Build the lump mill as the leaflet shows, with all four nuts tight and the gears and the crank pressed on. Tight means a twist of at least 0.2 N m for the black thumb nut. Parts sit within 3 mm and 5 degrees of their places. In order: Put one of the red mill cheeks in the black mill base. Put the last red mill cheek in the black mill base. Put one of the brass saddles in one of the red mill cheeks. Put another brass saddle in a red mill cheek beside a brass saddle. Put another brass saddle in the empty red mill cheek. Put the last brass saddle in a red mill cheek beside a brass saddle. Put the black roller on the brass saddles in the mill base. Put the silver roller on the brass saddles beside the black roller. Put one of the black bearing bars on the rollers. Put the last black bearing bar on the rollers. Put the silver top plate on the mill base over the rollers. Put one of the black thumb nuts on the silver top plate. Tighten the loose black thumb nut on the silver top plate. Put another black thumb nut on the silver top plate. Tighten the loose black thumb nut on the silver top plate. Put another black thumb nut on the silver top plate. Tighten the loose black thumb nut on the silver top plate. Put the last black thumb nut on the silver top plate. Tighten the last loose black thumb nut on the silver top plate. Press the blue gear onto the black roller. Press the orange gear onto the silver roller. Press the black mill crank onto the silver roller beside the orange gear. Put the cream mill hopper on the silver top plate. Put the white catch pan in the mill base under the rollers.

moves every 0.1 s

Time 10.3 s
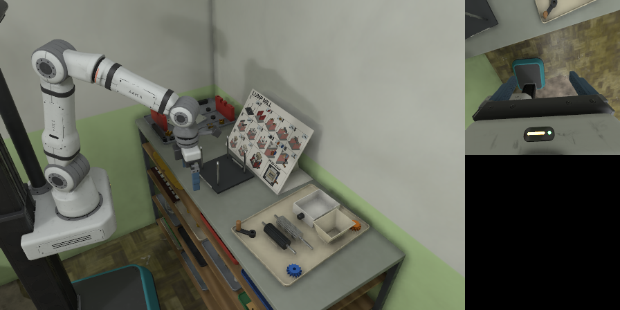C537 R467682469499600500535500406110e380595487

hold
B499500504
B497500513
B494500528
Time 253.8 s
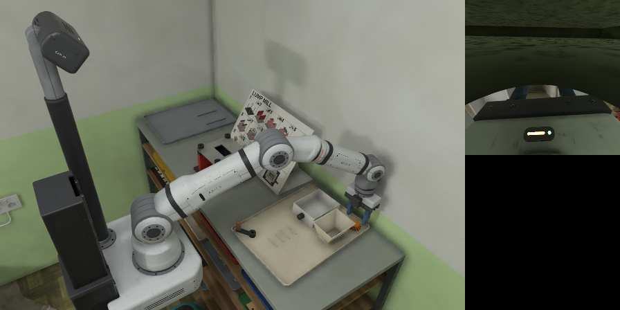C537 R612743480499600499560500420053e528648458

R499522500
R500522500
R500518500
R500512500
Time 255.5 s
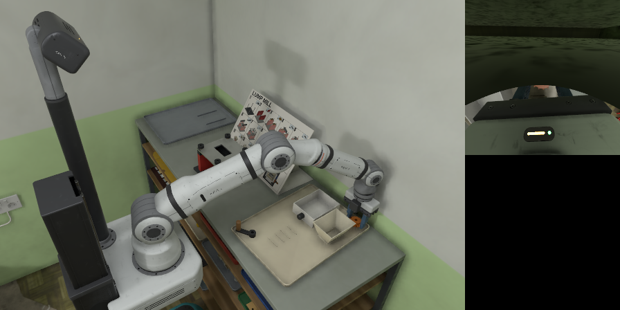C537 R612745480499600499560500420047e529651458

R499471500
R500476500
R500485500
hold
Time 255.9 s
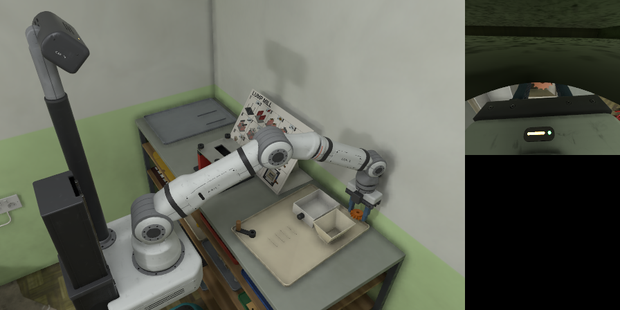C537 R612737480499600499560500420047e527646458

hold
hold
hold
R498488501
R493476503501500501500
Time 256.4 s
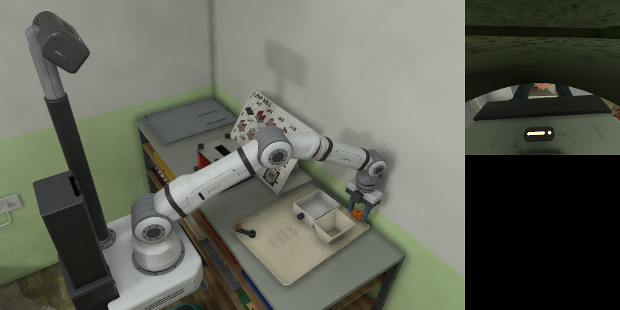C537 R611736481499600499560500420047e526645458

R477469510504498506500
R460472517508496512500
R446482522513493520500
R437491525518491526500
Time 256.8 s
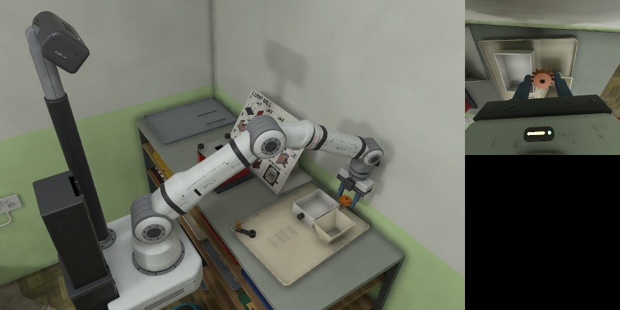C537 R597725487484598509563518424047e521637457

R435496525519492526500
R435496525519494523500
R434495525520496522500
R435495526522497523500
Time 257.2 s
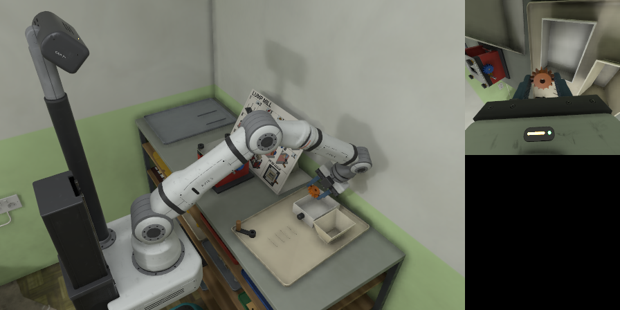C537 R570723498452582532557557441047e518632456

R437495525522499521500
R437496525521501518500
R437494525523505517500
R438493525525508518500
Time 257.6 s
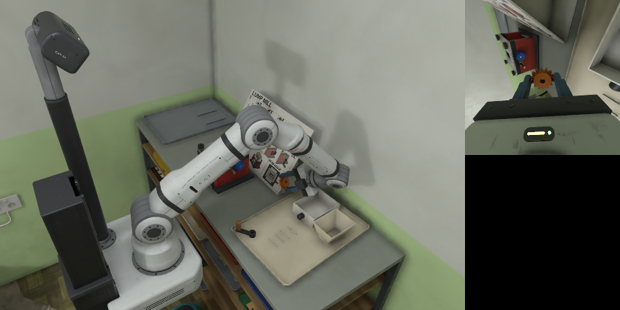C537 R544721509434552554537585463047e515629457

R439494524525510517500
R441495524524513514500
R443497523523517513500
R448503521521518512500
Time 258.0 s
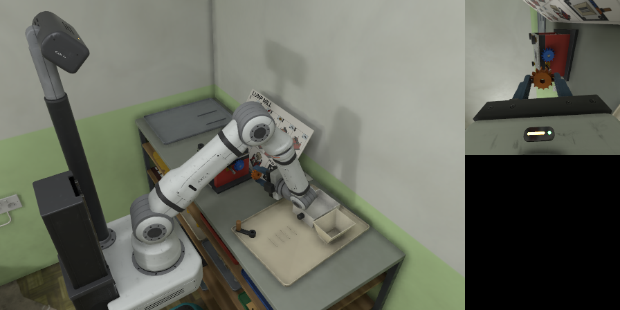C537 R520718519440515578514599491047e513627459

R461521517512510511500
R474535514503499510500
R482530515499495507500
R486515516
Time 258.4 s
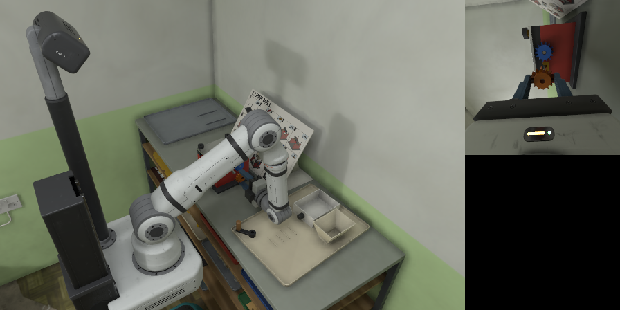C537 R507729526443499582500600501047e519639468

R491504511
hold
R500500500
hold
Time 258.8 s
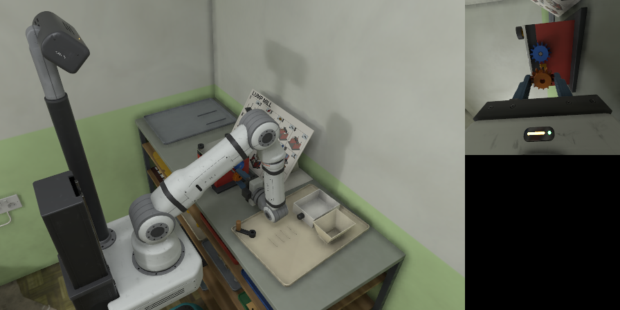C537 R505730529443500582500600500047e518640471

hold
hold
R496499503
R492499507
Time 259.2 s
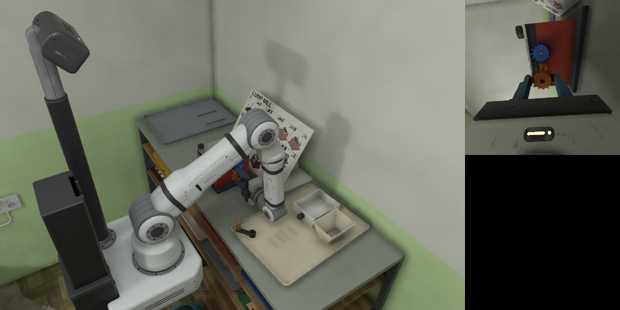C537 R504730530443500582500600500047e518640472

R492500508
R495500507
R496500506
R496500506
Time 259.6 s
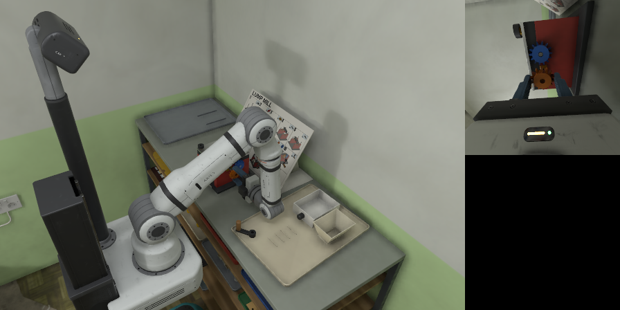C537 R502730533443500582500600500047e516640474

R497500504
hold
hold
R496499506
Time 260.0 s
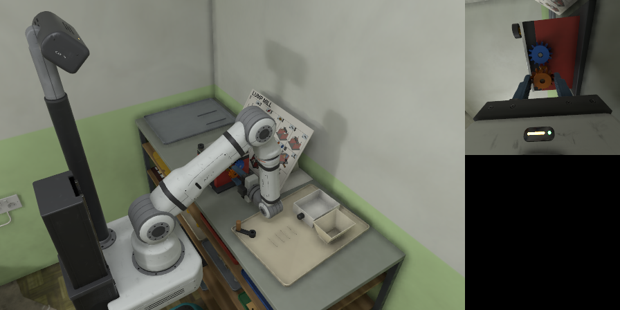C537 R501730534443500582500600500047e516640475

R492500511
R491500512
R493500510
R494500508
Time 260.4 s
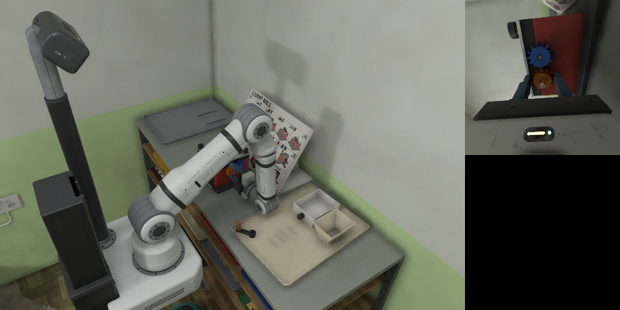C537 R498730538443500582500600500047e514640479

R494500508
R496500505
hold
R497500504500500500500
hold
R497500503
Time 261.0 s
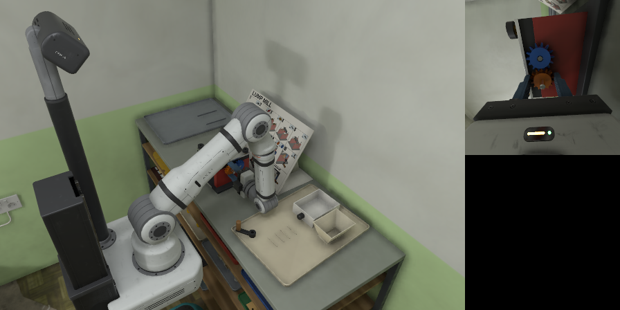C537 R497730539443500582500600500047e513639480

R499500502
R500500500
hold
R500500499
hold
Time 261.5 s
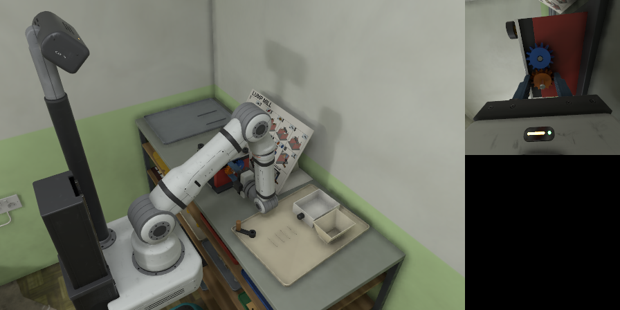C537 R497730539443500582500600500047e513639480

R501500498
hold
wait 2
R500500500500500500515
R500500500500500500510
